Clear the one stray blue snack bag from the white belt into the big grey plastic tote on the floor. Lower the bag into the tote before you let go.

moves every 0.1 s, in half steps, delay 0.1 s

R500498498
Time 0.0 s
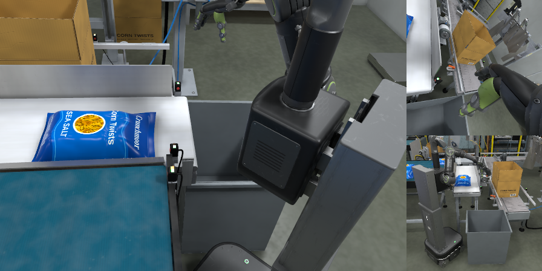C544 R516630498500600500421500561084t516498613i525600610m507602614r489602610l471598591e546562412

Rt500499500i500501500
Rt500495499i500506498m500503499r500502499
Rt500490496i500511494m500508495r500506497l499503498
Rt500487494i500513492m500511493r500510495l498507495
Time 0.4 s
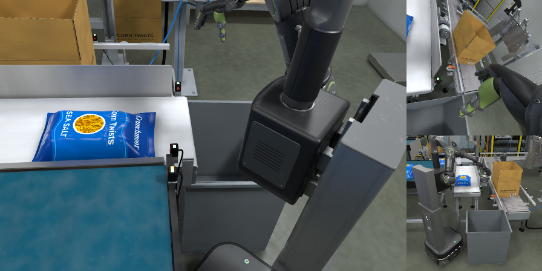C544 R516630499500600500421500561084t516495613i525603608m507604614r489603610l471598591e546562412

Rt500488494i500510493m500512492r500510494l498510493
Rt500493496i500506495r500509493l497511491
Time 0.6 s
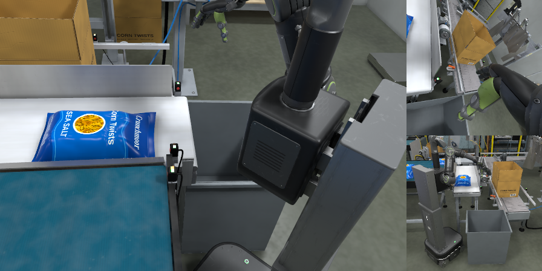C544 R516630499500600500421500561084t516486608i525613602m507613608r488611605l469602588e546562412

Rr500506495
Rt500499500
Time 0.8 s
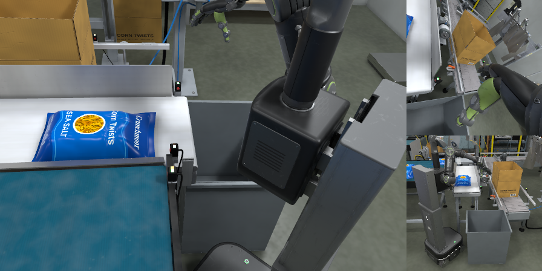C544 R516630499500600500421500561084t516483607i525615601m507616605r488614603l468608583e546562412

Rl500502498
R493500490500496500500
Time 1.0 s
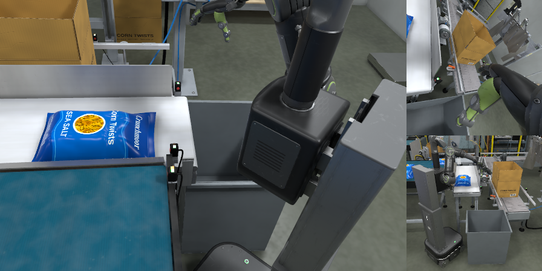C544 R516630499500600500421500561084t516483607i525615600m507617605r488616601l467610581e546562412

R485504477500488500500
R478506465502478500500
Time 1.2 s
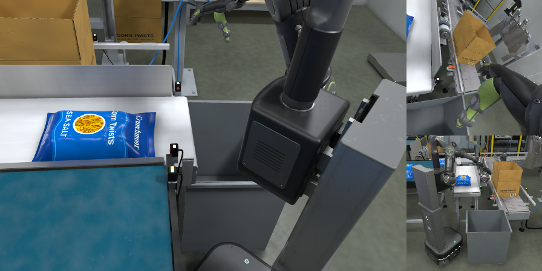C544 R515630497500600500420500560084t516482607i525615600m507617605r488616601l467611580e546562412

R470506456502472502500
R468506452502466502500
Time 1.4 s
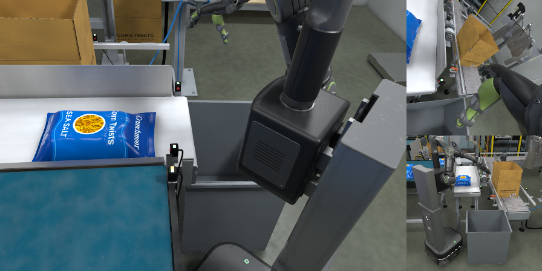C544 R512631494500600501415499552084t516482607i525615600m507617605r488617601l467611580e547561410

R468508454500464502500
R470508456500464502500
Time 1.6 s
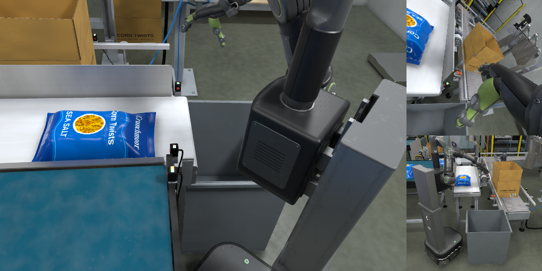C544 R509632489499600501409499540084t516482607i525615600m507617605r488617601l467611580e548561410

R472508458500464502500e518492509
R472508458500462502500e517494513
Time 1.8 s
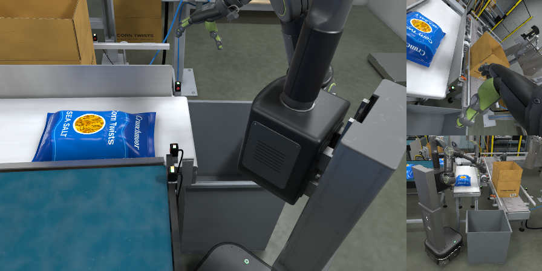C544 R505633483498600501403498525084t516482607i525615600m507617605r488617601l467611580e550560411

R474506461500462502500e511496515
R474506463502464500500e507496514
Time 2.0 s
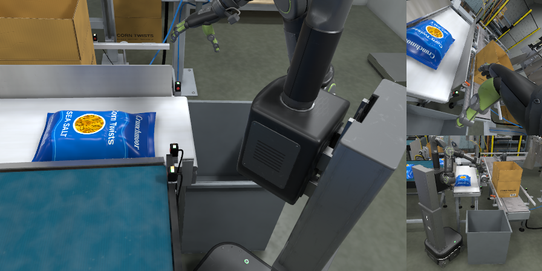C544 R503634480497600501401497514084t516482607i525615600m507617605r488617601l467611580e551560412

R474506463502464500500e505498516
R476506463500464502500e503500518
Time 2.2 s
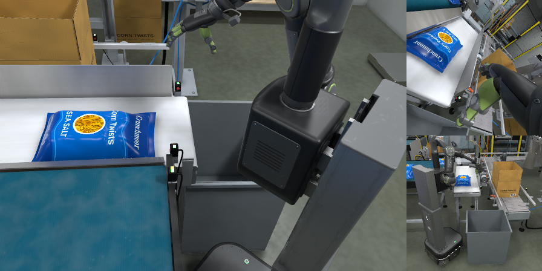C544 R499635475497600501400497497084t516482607i525615600m507617605r488617601l467611580e552559414

R478508465500462502500
R478508467502462502500
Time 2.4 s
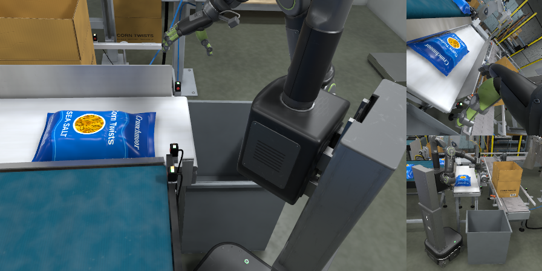C544 R498635472497600501401497487084t516482607i525615600m507617605r488617601l467611580e552559416

R476506465500464502500
R476506463500464502500
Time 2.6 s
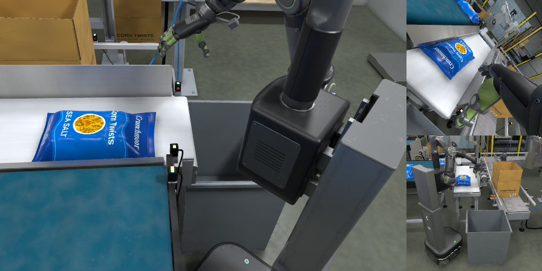C544 R495636469496600501404496473084t516482607i525615600m507617605r488617601l467611580e551560417

R476506465502464502500
R476506465502464502500
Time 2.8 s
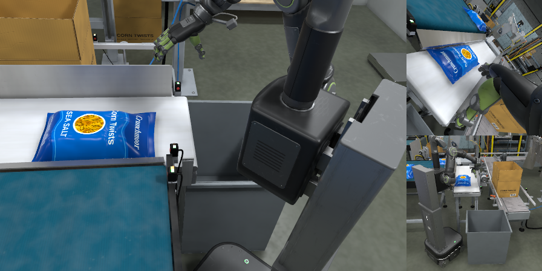C544 R493637465495600501408496460084t516482607i525615600m507617605r488617601l467611580e551560419

R478506465500462502500
R478506465500462502500
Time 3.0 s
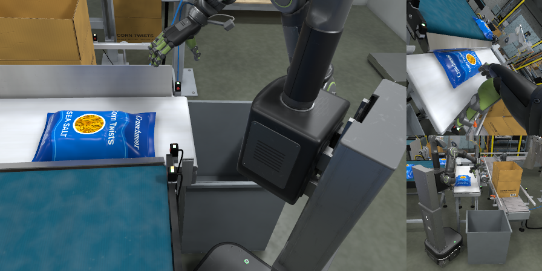C544 R489638461494600500417495445084t516482607i525615600m507617605r488617601l467611580e549561421

R476506465500464502500
R476508465502464500500e487510517
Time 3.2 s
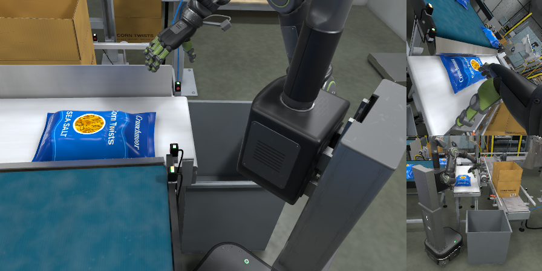C544 R488638458494600500423495437084t516482607i525615600m507617605r488617601l467611580e548562422

R478508465502462500500
R478510467500464502500
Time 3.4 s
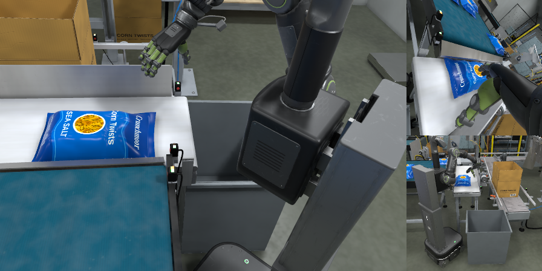C544 R485639455494600500432496427084t516482607i525615600m507617605r488617601l467611580e546563424

R478512465500464502500
R478514465502464502500
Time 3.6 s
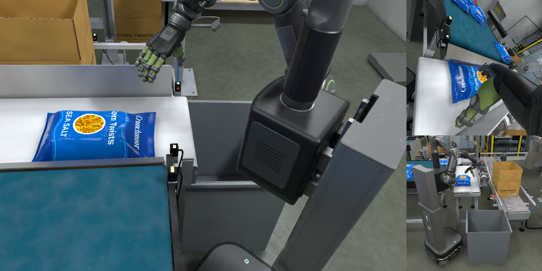C544 R482641450493600498446495416084t516482607i525615600m507617605r488617601l467611580e544565425

R478516463502462502500
R476516465500464502500
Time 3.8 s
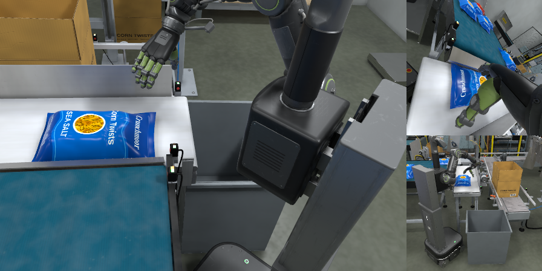C544 R480642448493600499455495411084t516482607i525615600m507617605r488617601l467611580e541566426

R476520465500464502500
R476524465502464502500
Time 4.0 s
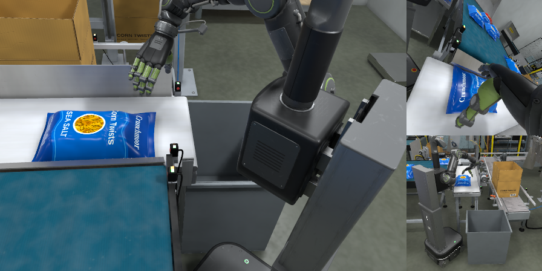C544 R478644444493600497468495406084t516482607i525615600m507617605r488617601l467611580e538569427

R476526463502464502500
R476532461502464502500
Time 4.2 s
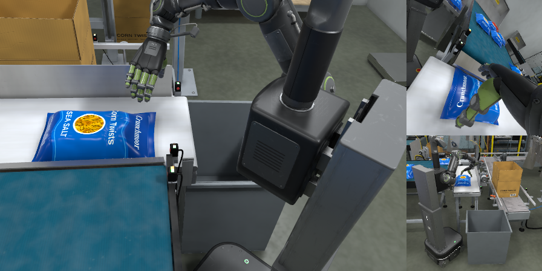C544 R474648439492600497484496401084t516482607i525615600m507617605r488617601l467611580e534572427

R476538463500464502500
R476544467500466502500
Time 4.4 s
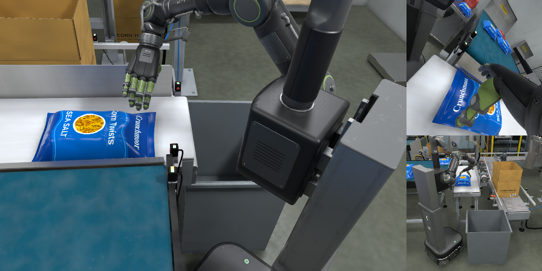C544 R472652435492600496498496400084t516482607i525615600m507617605r488617601l467611580e530575427

R478552469500472500500
R483552473502482500500e475532511
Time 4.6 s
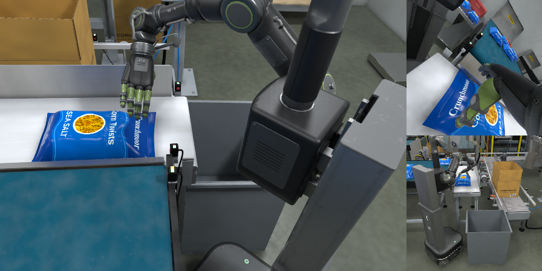C544 R470656433492600495507496400084t516482607i525615600m507617605r488617601l467611580e526580427

R487548479e489524519
R493532488e495514518
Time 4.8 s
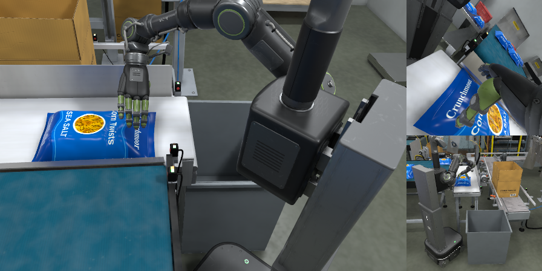C544 R468662430493600496512496401084t516482607i525615600m507617605r488617601l467611580e525583429

R498514494
hold
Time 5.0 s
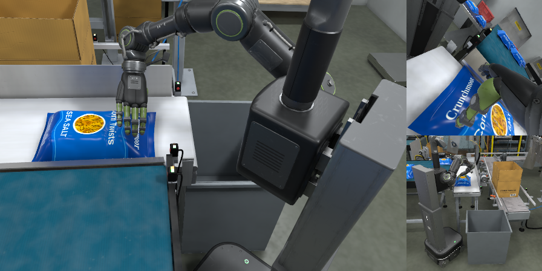C544 R467665429493600496512497401084t516482607i525615600m507617605r488617601l467611580e524583430

hold
hold
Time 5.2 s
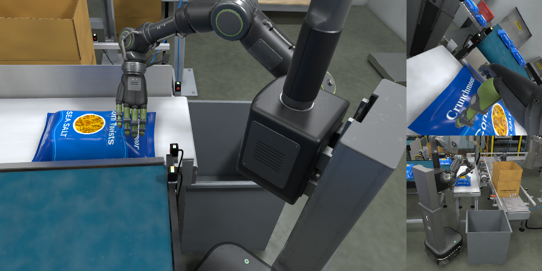C544 R467665429493600496512497401084t516482607i525615600m507617605r488617601l467611580e524583430

hold
hold
R502498498
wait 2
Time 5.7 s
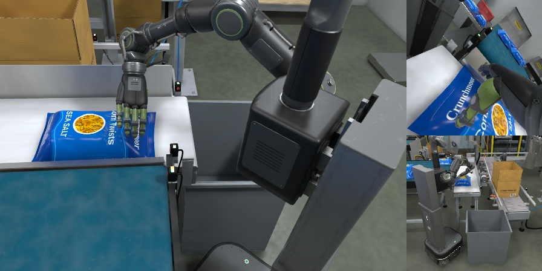C544 R467665429493600496512497401084t516482607i525615600m507617605r488617601l467611580e524583430

R498500496
R482512491500504502500
R469528486500508504500
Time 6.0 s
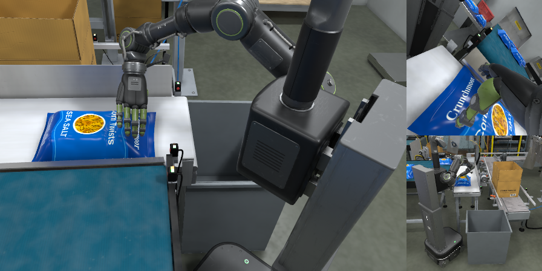C544 R467665429492600496512497401084t516482607i525615600m507617605r488617601l467611580e524584430

R471544484500508504500
R479554489500508504500
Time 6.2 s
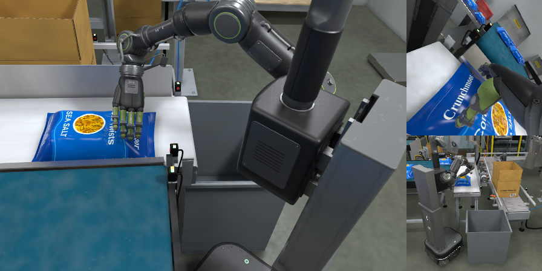C544 R463669427491599496508497400084t516482607i525615600m507617605r488617601l467611580e522587430

R490552493500506502500
R498546496
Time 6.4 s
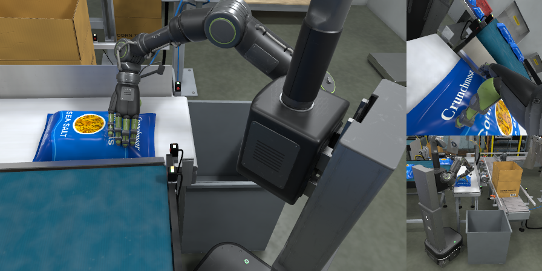C544 R461675426490599496506496400084t516482607i525615600m507618605r489617600l467611580e520590430

R500538498t500501500
R500534500
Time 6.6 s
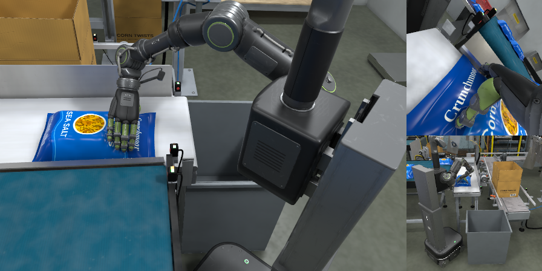C544 R461678426489599496505496400084t515482607i525616600m507618605r489617600l467611580e519592431

R500526500
R500520500i500499501
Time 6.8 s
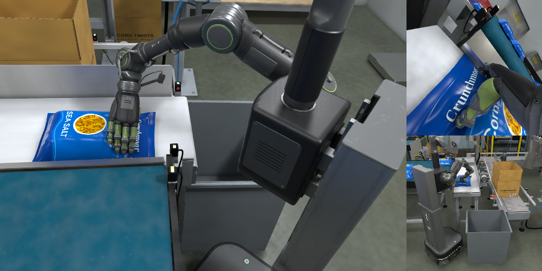C544 R461679426489599496505497400084t515483607i525616600m507618604r489618600l467611580e519593431

Rt502500500
hold
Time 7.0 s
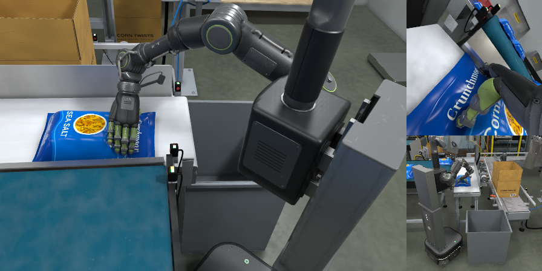C544 R461680426488599496505497400084t515483607i525615600m507618604r489618600l467611580e519593431

Rt503500500
Rt502503501i500496503m500496503r500496503l501497503
Rt502505501i500494504m500494504r500494504l501495504
Ri500494504l501495504
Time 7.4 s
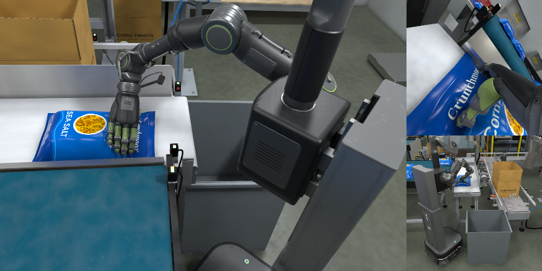C544 R461680426488599496505497400084t515485607i525613602m507616606r489616601l468609582e519593431

Rt501505502i500494504m500494504r500494504l501496504
Ri500494504m500494504l501497503
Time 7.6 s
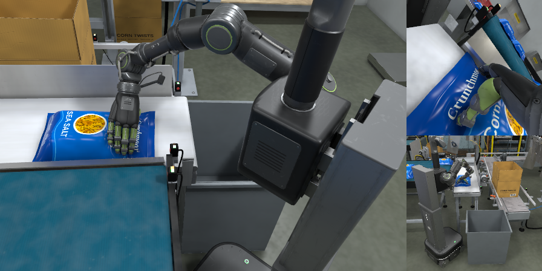C544 R461680426488599496505497400084t515486607i524611604m507614608r489614603l468607583e519593431

Rt501505502i501493504m500494504r500495503l501496504
Rt501505502i501492504m500493504r499494504l501496503
